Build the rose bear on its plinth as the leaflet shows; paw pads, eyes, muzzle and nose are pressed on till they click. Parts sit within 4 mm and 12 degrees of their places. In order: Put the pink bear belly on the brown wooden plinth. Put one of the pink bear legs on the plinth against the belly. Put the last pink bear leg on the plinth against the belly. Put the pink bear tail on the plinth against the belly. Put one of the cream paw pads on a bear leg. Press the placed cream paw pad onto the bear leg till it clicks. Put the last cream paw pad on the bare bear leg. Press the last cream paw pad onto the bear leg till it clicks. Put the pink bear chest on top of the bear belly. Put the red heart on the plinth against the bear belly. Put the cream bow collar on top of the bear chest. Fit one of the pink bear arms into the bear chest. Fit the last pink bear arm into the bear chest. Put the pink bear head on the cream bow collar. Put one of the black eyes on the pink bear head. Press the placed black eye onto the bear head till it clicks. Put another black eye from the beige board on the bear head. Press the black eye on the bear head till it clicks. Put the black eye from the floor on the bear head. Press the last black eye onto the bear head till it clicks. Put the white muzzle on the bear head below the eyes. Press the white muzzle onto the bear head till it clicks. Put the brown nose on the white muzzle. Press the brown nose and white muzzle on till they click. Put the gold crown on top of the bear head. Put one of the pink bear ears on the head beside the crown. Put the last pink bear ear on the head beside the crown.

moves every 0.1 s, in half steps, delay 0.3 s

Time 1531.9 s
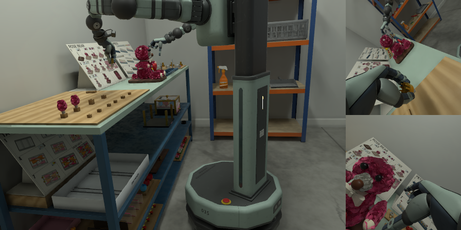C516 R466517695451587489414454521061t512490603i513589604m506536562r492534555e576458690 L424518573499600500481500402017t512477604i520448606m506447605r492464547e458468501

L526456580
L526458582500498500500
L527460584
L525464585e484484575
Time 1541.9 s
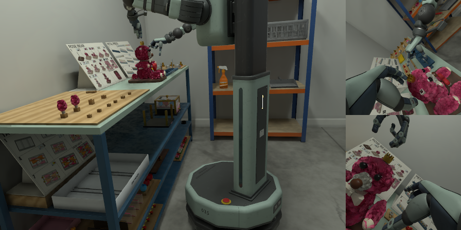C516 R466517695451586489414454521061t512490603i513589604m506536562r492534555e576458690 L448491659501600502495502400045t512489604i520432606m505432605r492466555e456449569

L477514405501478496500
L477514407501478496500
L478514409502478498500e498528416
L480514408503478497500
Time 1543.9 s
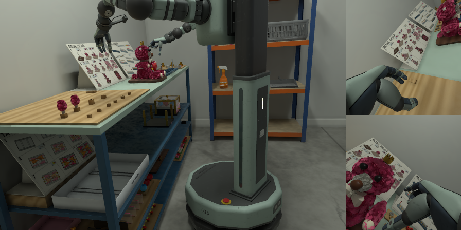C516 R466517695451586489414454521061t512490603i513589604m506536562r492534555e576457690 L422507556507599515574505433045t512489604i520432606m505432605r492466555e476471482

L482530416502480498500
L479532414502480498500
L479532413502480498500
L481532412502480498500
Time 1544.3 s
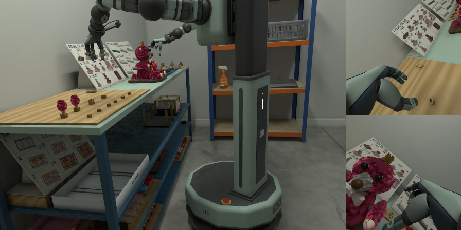C516 R466517695451587489414454521061t512490603i513589604m506536562r492534555e576459691 L417514536506598518583504445045t512489604i520432606m505432605r492466555e487473475

L483534414502480498500
L484532416502478498500
L482528416502480498500
L482528416502480498500
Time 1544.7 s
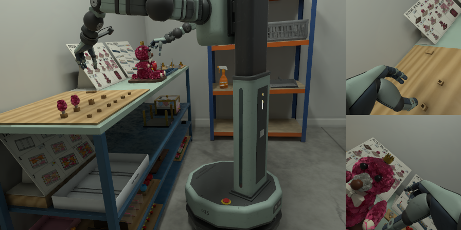C516 R466517695451587489414454521061t512490603i513589604m506536562r492534555e576459691 L412521517506598520591503459045t512489604i520432606m505432605r492466555e493474472

L482532420502482498500
L486534437500488498500
L491536459
L494532475500498500500
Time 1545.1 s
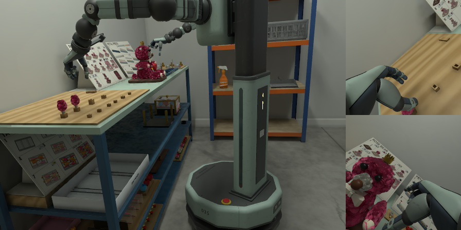C516 R466517695451586489414454521061t512490603i513589604m506536562r492534555e576459691 L408528498505597523596501473045t512489604i520432606m505432605r492466555e494474472

L497524484
L500516490
L503510493
hold
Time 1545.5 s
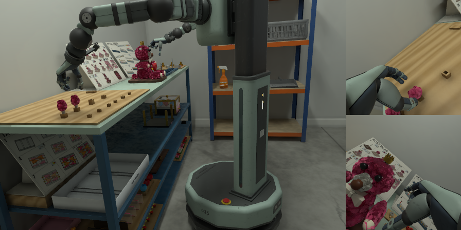C516 R466517695451587489414454521061t512490603i513589604m506536562r492534555e576459691 L405537487505597523598500479045t512489604i520432606m505432605r492466555e492475473

L502498500
hold
hold
hold
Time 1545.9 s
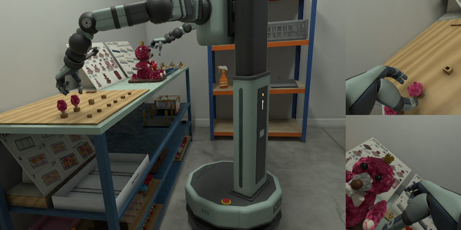C516 R466517695451587489414454521061t512490603i513589604m506536562r492534555e576459691 L404539486505597523598500479045t512489604i520432606m505432605r492466555e491476473

hold
L502498502
L503498503
hold
L504498501
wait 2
L500500502
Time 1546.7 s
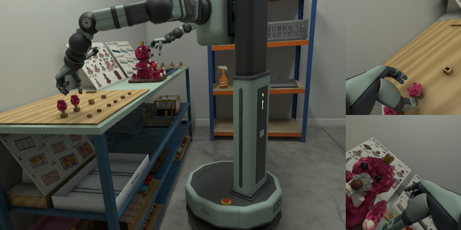C516 R466517695451587489414454521061t512490603i513589604m506536562r492534555e576459691 L404539486505597523598500479045t512489604i520432606m505432605r492466555e491476473

L499504504
L499510504
L501514504
L503516505
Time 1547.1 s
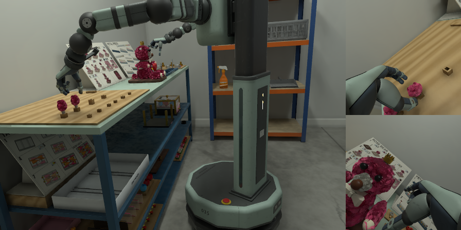C516 R466517695451586489414454521061t512490603i513589604m506536562r492534555e576459691 L404540486505597523598500479045t512489604i520432606m505432605r492466555e491476473

L503516505
L503516505
L503514503
L505510503
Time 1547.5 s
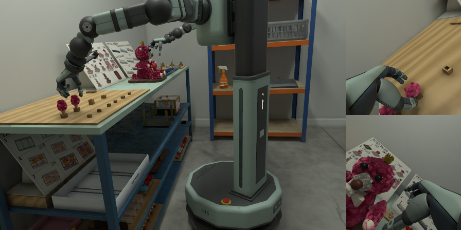C516 R466517695451587489414454521061t512490603i513589604m506536562r492534555e576459691 L404543488505597523598500479045t512489604i520432606m505432605r492466555e490477474

L504504501
L504500501
L502500500
hold
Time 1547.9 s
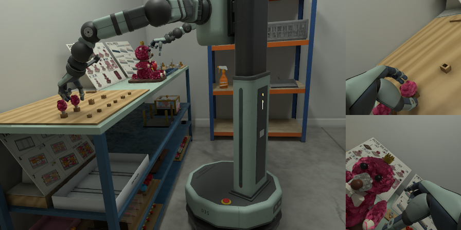C516 R466517695451587489414454521061t512490603i513589604m506536562r492534555e576459691 L404546488505597523598500479045t512489604i520432606m505432605r492466555e490478474

hold
Lt500498500i500502500m500502500
Lt500495500i500505500m500505500
hold
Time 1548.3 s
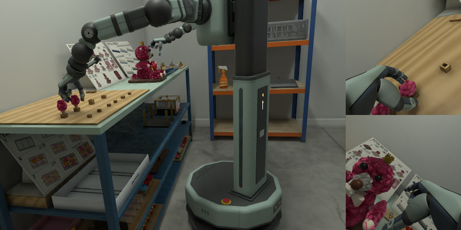C516 R466517695451587489414454521061t512490603i513589604m506536562r492534555e576459691 L404547488505597523598500479045t512489604i520432606m505432605r492466555e490478474

Lt500495500i500506500m500505500
Lt500496500i500507500m500505500
Lt500496500i500507500m500505500
Lt500496500i500507500m500505500
Lt500496500i500507500m500505500
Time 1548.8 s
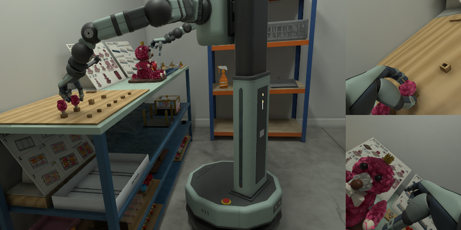C516 R466517695451587489414454521061t512490603i513589604m506536562r492534555e576459691 L404547488505597523598500479036t512485604i520437606m505437605r492466555e490478474

Lt500496500i500507500m500505500
Lt500496500i499507499m500505500
Lt500498500i499502499m500505500
Lt501500500m500505500
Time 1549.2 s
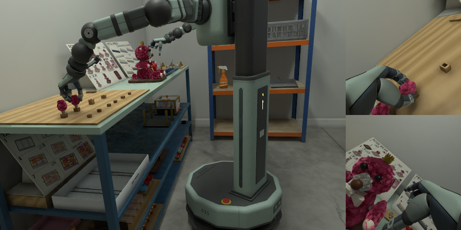C516 R466517695451587489414454521061t512490603i513589604m506536562r492534555e576459691 L404547488505597523598500479024t512480604i520445606m505443605r492466555e490478474

Lt501494499i499505499m500502499
Lt501485496i499508498m500504497r500500498
Lt501478493i499511497m500507496
Lt502478493i498511496m500508496r500500497
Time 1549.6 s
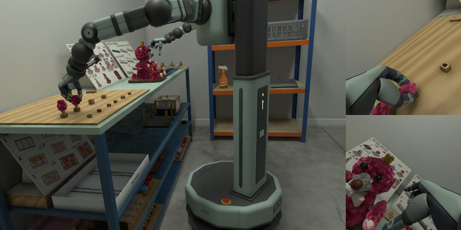C516 R466517695451587489414454521061t512490603i513589604m506536562r492534555e576459691 L404547488505597523598500479020t512480605i520448605m505447606r492466555e490478474

Li498512496m500509496
Lr500500498
Lr500500498
Lr500500498
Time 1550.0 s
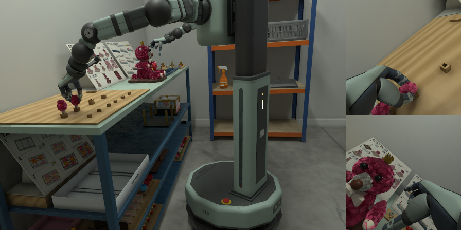C516 R466517695451587489414454521061t512490603i513589604m506536562r492534555e576459691 L404547488505597523598500479017t512478604i520449606m505447605r492466553e490478474

hold
Lm499509496r500499498
L504496501
L502494502
L502490500r500499498
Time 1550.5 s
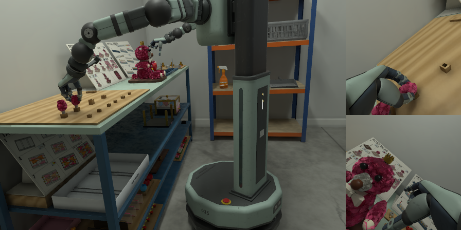C516 R466517695451587489414454521061t512490603i513589604m506536562r492534555e576459691 L404547488505597523598500479017t512478604i521450606m506447605r492466550e490478474

L502488500
L502486500
L500486500
L502484500
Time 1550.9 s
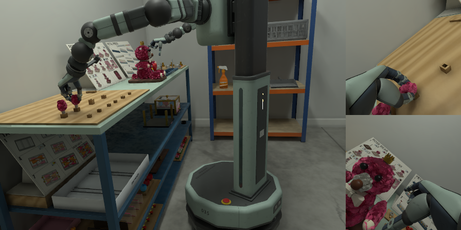C516 R466517695451587489414454521061t512490603i513589604m506536562r492534555e576459691 L404546489505597523598500479017t512478604i521450606m506447605r492465548e490478474

L502480500
L502480500
L502480502
L502482502
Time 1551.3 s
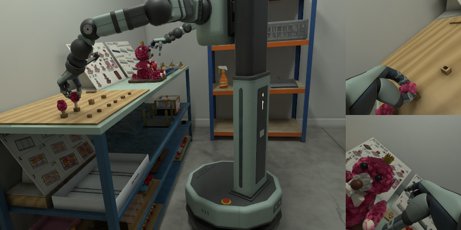C516 R466517695451587489414454521061t512490603i513589604m506536562r492534555e576459691 L404543489505597523598500479017t512478604i521450606m506447605r492465547e490477474

L502484502
L502490500
hold
hold
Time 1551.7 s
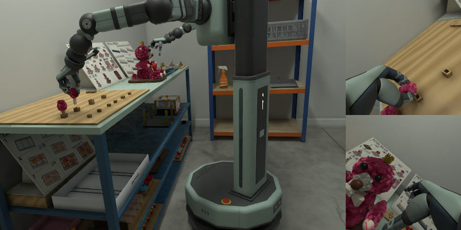C516 R466517695451587489414454521061t512490603i513589604m506536562r492534555e576459691 L404540489505597523598500479017t512478604i521450606m506447605r492465547e491476473

L506486507
L507472515
L511466524
L514468536
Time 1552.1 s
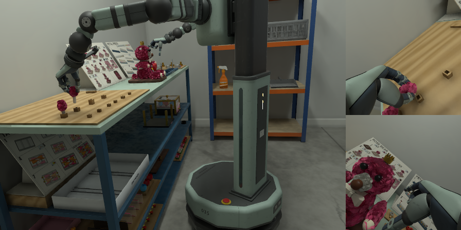C516 R466517695451587489414454521061t512490603i513589604m506536562r492534555e576459691 L404539488505597523598500479017t512478604i521450606m506447605r492465547e490475473

L517474558
L519480578502500500500
L521482587502502498500
L522482591502502498500
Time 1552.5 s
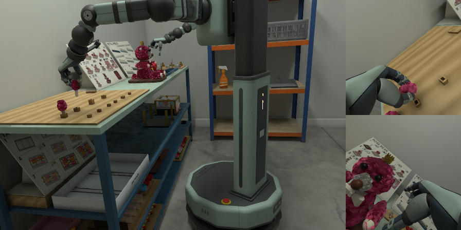C516 R466517695451586489414454521061t512490603i513589604m506536562r492534555e576459691 L406533494505597523598500479017t512478604i521450606m506447605r492465547e493475472

L525484595504502499500
L527484594504502499500
L529482594
L527482594502502498500
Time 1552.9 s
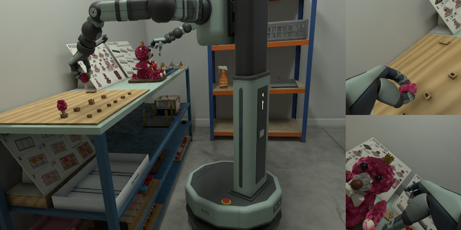C516 R466517695451587489414454521061t512490603i513589604m506536562r492534555e576459691 L409529513506597524598499478017t512478604i521450606m506447605r492465547e493475472

L523482595
L521482594502502500500
L523480593504502499500
L524480593
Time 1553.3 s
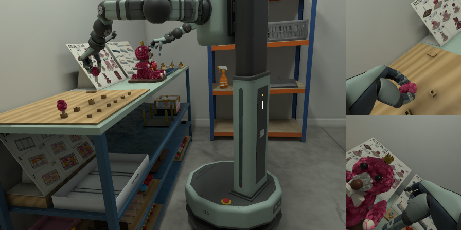C516 R466517695451587489414454521061t512490603i513589604m506536562r492534555e576459690 L415525534507596526597499477017t512478604i521450606m506447605r492465547e488475474

L524482593502502498500
L526482592502502498500
L526480592
L524480591502502500500t504479494r500499500
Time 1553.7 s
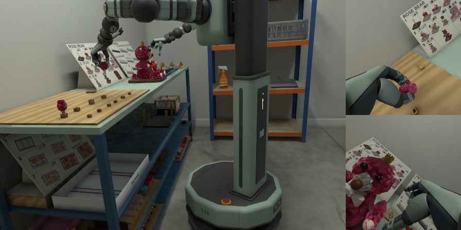C516 R466517695451587489414454521061t512490603i513589604m506536562r492534555e576459690 L419521555508596527597498476017t512478604i521450606m506447605r492465547e477473481

L524480591
L524480591502500498500
L526474589502498498500
L529470586500496498500
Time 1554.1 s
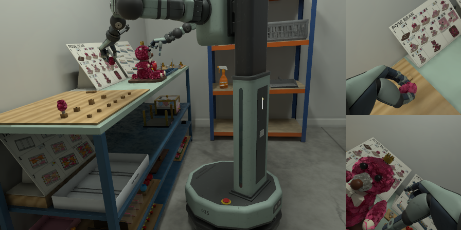C516 R466517695451587489414454521061t512490603i513589604m506536562r492534555e576459691 L424518576510595528597497475016t512478604i521450606m506447605r492464547e464469493

L533466585500496500500e466452598
L533462583500494500500e480434596
L533460583500494498500e493422600
L533460583498494498500e508418601
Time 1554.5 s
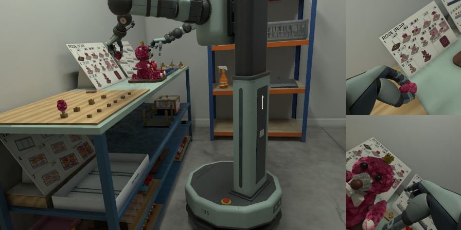C516 R466517695451587489414454521061t512490603i513589604m506536562r492534555e576459691 L429513596511595529597496476016t513478605i521450606m506447605r492464547e453463512

L531462583498494500500e520420600
L529464584500494500500e532424597
L529462584500494500500e543426595
L528460582498496500500e549440594
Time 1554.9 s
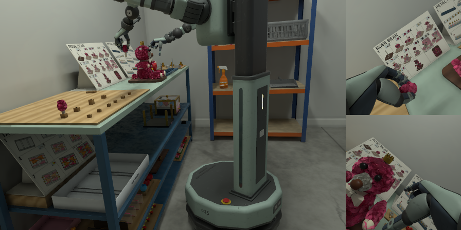C516 R466517695451586489414454521061t512490603i513589604m506536562r492534555e577459691 L435504615511595528598495480016t513478605i521450606m506447605r492464547e451446533

L528460582498496498500
L531464583500494498500e550474589
L529476586500494500500e555482592
L524488583500496500500e550498589
